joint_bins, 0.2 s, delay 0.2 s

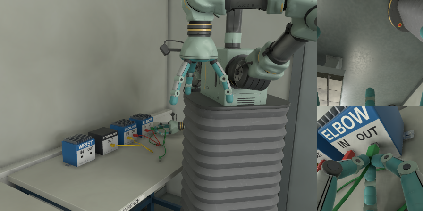R joints -14 68 -81 55 74 98 138, 192 -710 45, 93 -33 -17, -29 -35 -89, 4, tips 0 -10 146, 9 6 146, -8 5 145. L joints 8 121 9 119 -90 109 -96, 297 413 485, 0 0 -100, 0 -100 0, 142, tips 0 82 147, 71 -41 147, -71 -41 147. Torso joints 487. Base. Camera 536 1131 627, -19 -96 -22, -98 19 1

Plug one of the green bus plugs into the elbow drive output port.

130 127 128 123 128 124 132 0 128 128 128 128 128 128 128 128 128 128 128 128 128 128 128 128 255 128 128 128 128 128 128 128 128 128 128 128 128 128
